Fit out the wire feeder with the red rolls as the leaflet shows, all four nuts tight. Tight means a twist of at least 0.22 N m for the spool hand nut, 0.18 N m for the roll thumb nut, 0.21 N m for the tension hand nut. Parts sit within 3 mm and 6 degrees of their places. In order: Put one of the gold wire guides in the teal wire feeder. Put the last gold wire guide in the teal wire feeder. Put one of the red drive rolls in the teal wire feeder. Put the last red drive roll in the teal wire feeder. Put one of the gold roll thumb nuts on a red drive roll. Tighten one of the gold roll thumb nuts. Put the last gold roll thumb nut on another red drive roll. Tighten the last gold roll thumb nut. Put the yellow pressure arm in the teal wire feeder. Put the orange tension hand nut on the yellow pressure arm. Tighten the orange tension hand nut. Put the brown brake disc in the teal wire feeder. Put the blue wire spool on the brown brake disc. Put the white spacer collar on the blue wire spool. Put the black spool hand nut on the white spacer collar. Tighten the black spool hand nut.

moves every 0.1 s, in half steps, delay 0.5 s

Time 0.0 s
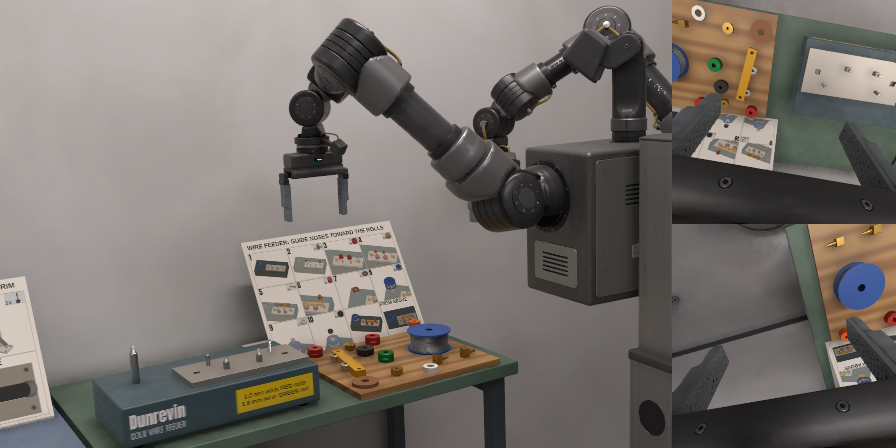C509 R591582759500600500410500457110e651482745 L490566697500600500410500457110e509488637

hold
R500498500 L500496500
R500490500e500490500 L500490500e500490500
R502480499e500480500 L500480500e500480500
R502470499e500470500 L502470499e498470501
R502462499e500462500 L502462499e500462500
R501454502e502456499 L500454500e502456499
R501446502e503454498 L500446500e505452502
R500448500e503454498 L500448500e505454502
R500454500e501456497 L503454501e501456502
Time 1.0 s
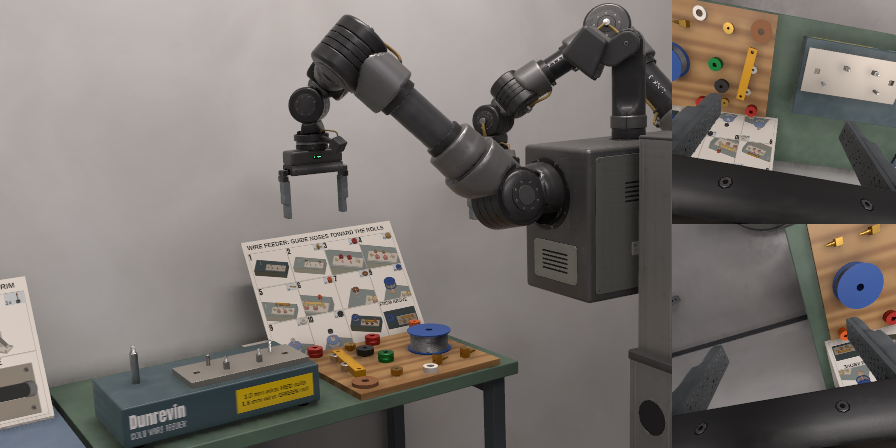C509 R591579759500600500410500457110e651480744 L490564698500600500410500457110e509486637

R500458500e500458500 L502458499e498458501
R500458500e500458500 L500460500e500458500
R500460500e500458500 L500460500e500458500
R500458500e500458500 L500458500e500458500
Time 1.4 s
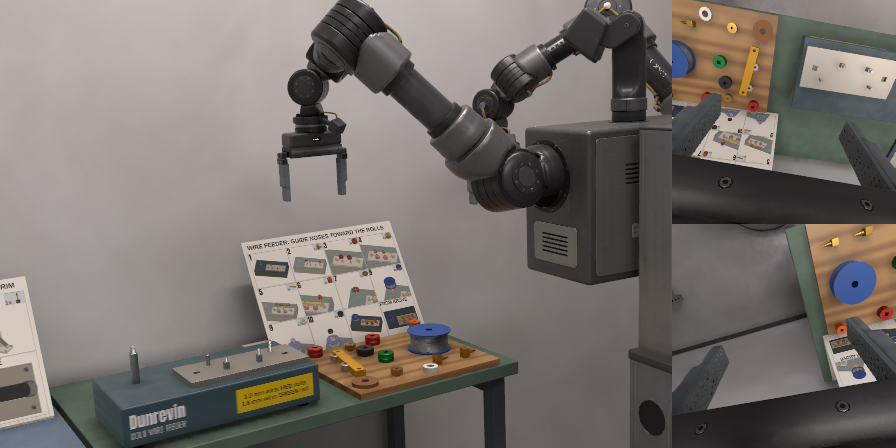C509 R591570759500600500410500457110e651471744 L490554697500600500410500457110e510477637

R502460499e500458500 L502458499e497460499
R502456499e500458500 L502456499e500458500
R500458500e500458500 L500458500e500458500
R500460500e498458501 L500460500e500458500
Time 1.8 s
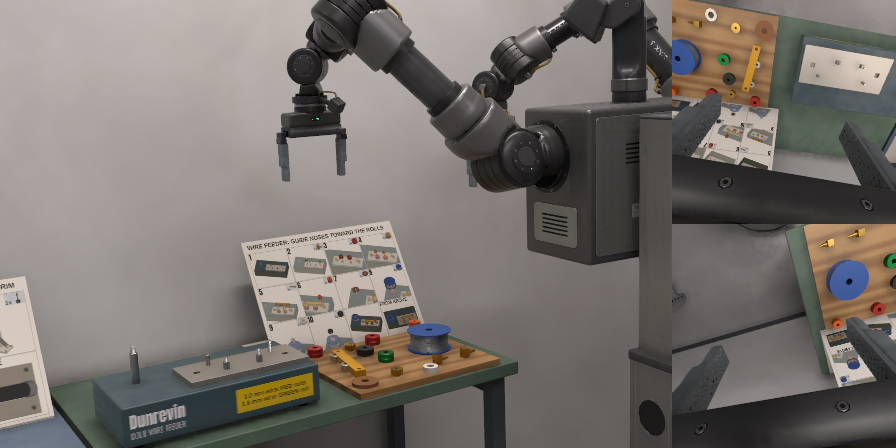C509 R591559759500600500410500457110e651460744 L490544698500600500410500457110e510465638

R500460500e498458501 L500460500e498458501
R500456500e500456500 L500456500e500456500
R500454500e500456500 L500454500e500456500
R503456501e500458500 L502456499e500458500
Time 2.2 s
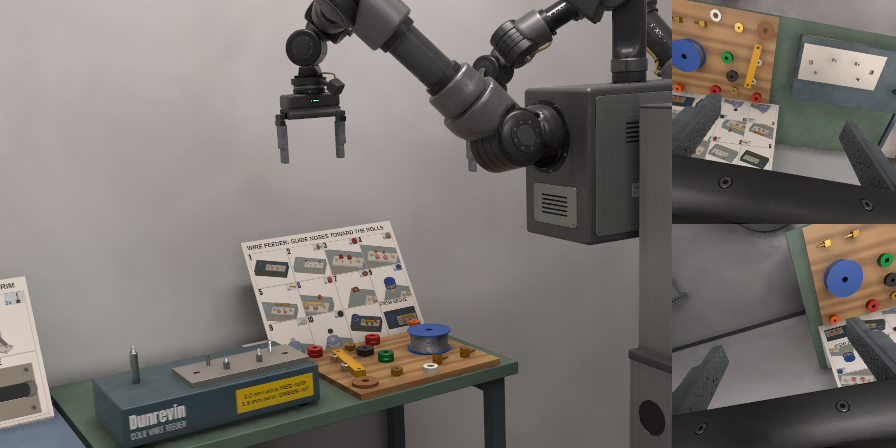C509 R591552758500600500410500457110e651453744 L490536697500600500410500457110e510459637

R503460501e501460502 L503460501e498460501
R500458500e500458500 L501458502e500458500
R500456500e500456500 L500456500e500456500
R500458500e500456500 L500456500e500456500
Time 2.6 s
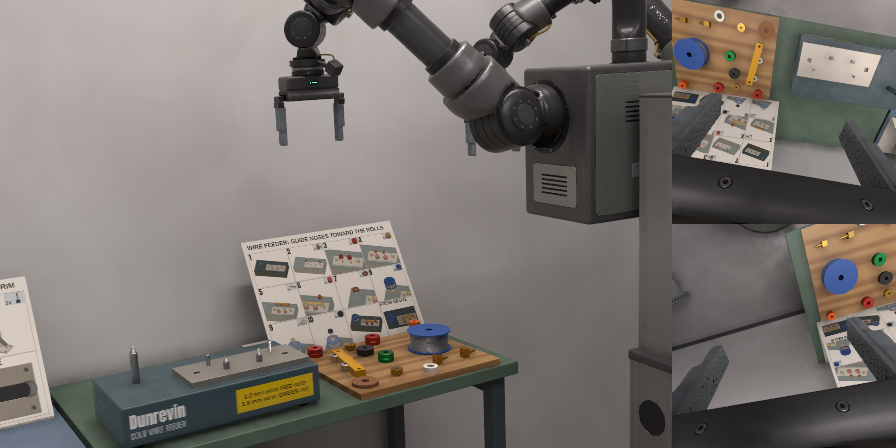C509 R591543759500600500410500457110e651444744 L490527697500600500410500457110e510450638

R500458500e500458500 L502458499e500458500
R500460500e500458500 L500460500e500458500
R500462500e498460501 L500462500e497460499
R502466499e497460504 L500466500e495462498
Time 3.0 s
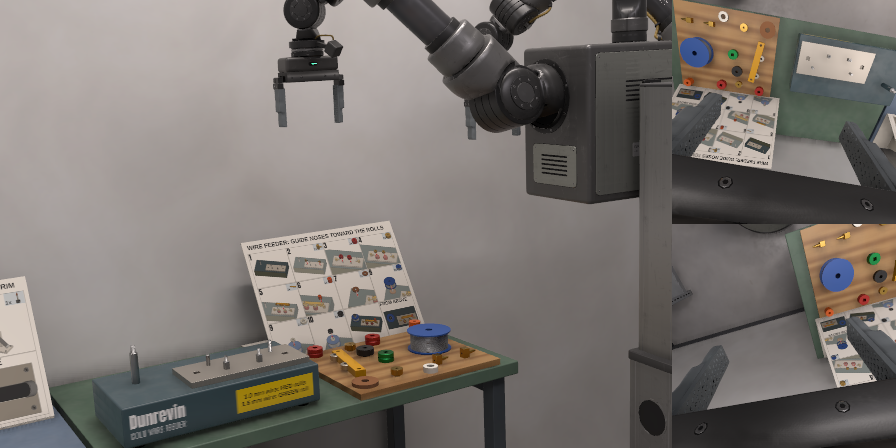C509 R591533759500600500410500457110e651433744 L490517698500600500410500457110e510439638

R502474499e497468504 L500474500e495470498
R500486500e499482503 L500486500e497484499
hold
hold
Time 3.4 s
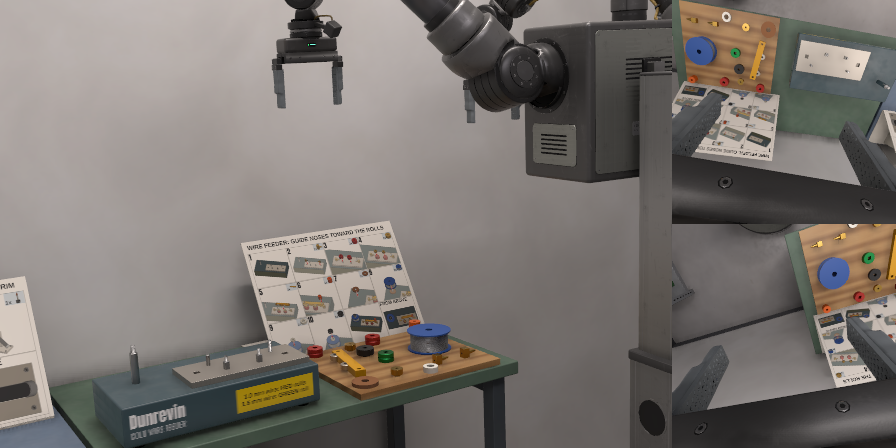C509 R591525759500600500410500457110e651427744 L490509697500600500410500457110e510432638

hold
hold
hold
B497500505
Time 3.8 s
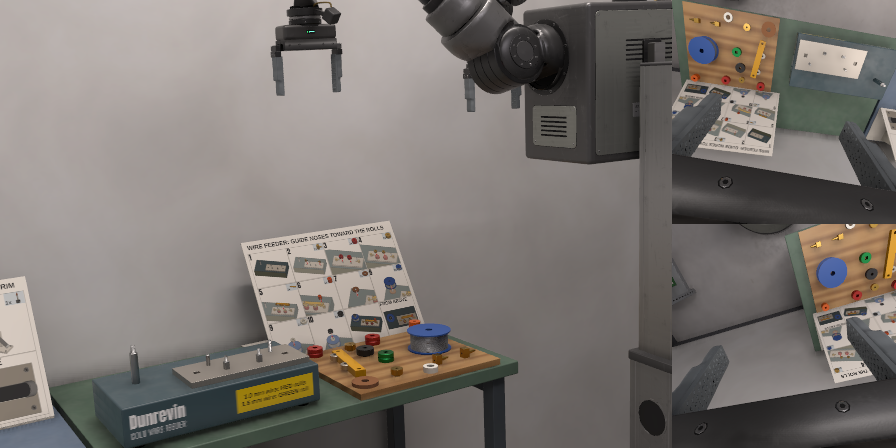C509 R591520758500600500410500457110e651420745 L490504697500600500410500457110e509426637

B491500515
B483500528
B475499540
L503496485 B468499552
R501496486 B463498560
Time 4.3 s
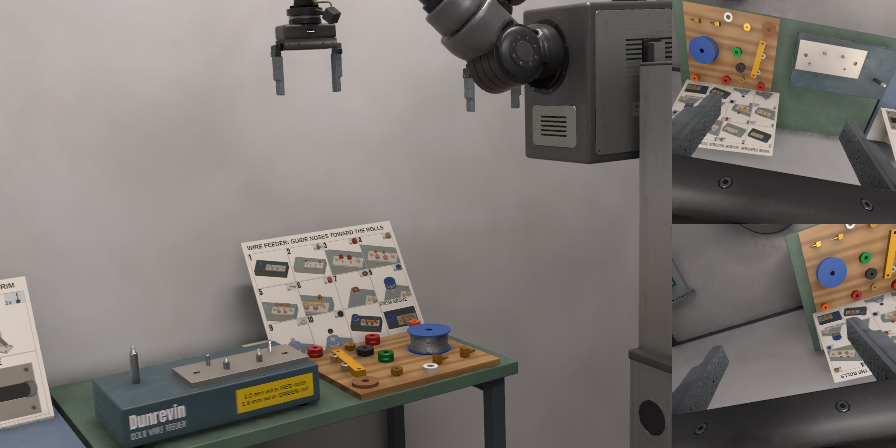C509 R591520759500600500410500457110e651420745 L490504697500600500410500457110e509426637

L503496489 B459497567
L503498496 B455497572
B452497574
B453497575
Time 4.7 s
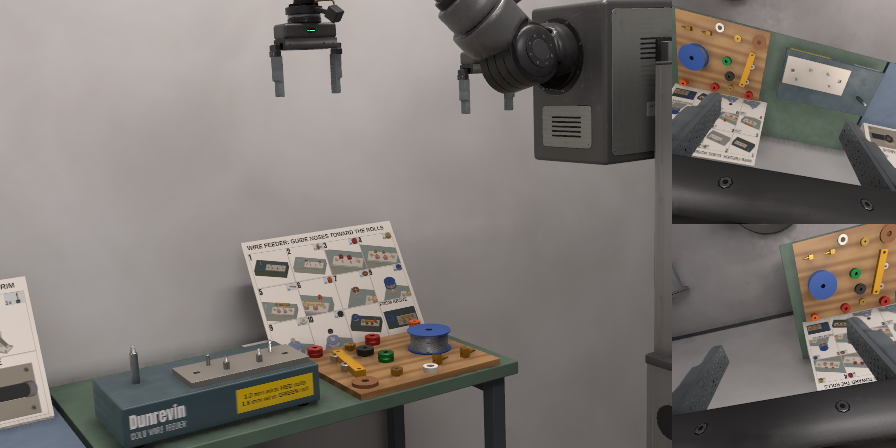C509 R585520747500600500414500449110e647420739 L490504677500600499414500448110e514426622

B453496577
B455497572
B458497564
B463498557
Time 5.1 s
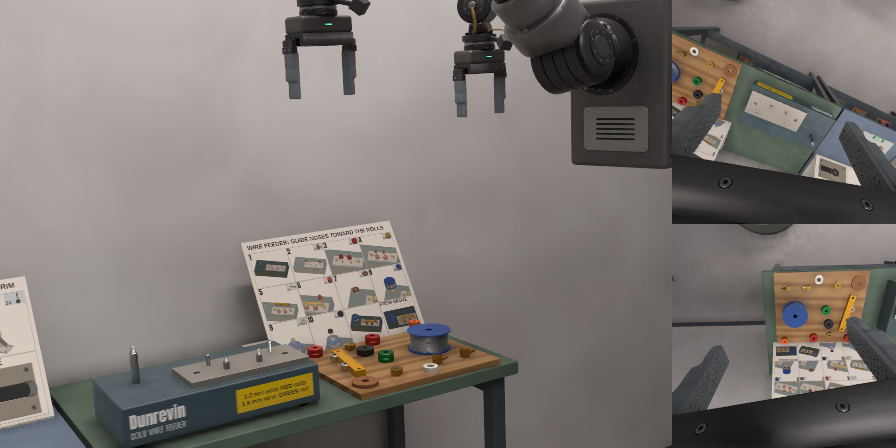C509 R577520716500600500426500432110e639420723 L499504627500600500427500432110e533426581

B469498550
B476499539
R496502509 L496500509 B482499528
L493500508 B490499515
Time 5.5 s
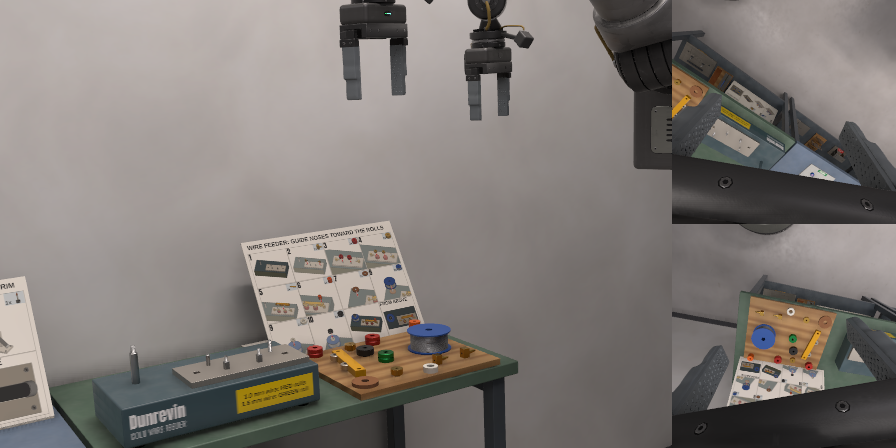C509 R577520682500600501443500418110e635420703 L520504578500600500444500417110e563426541

R497502506 L493502508 B498499507
B507499508
R495502507 B516500517
L495500503 B526500528
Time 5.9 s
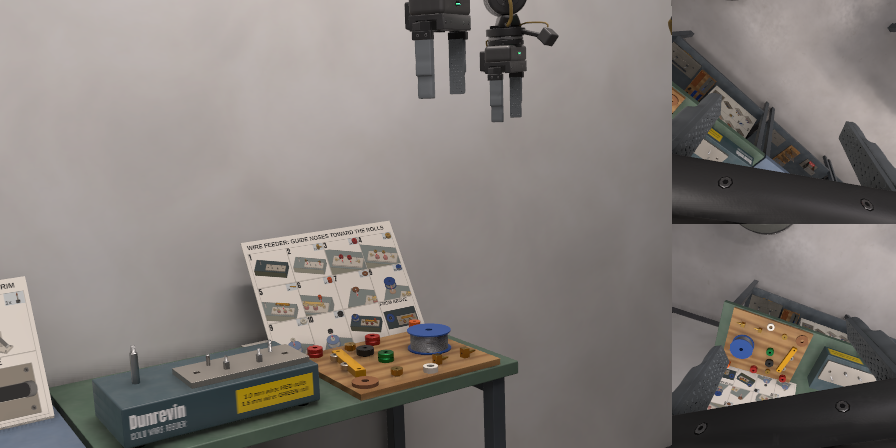C509 R580519662500600501456500410110e635420690 L539504551500600500456500410110e589426518

B534501538
R493502495 B541501546
B548502553
L496502497 B554503559
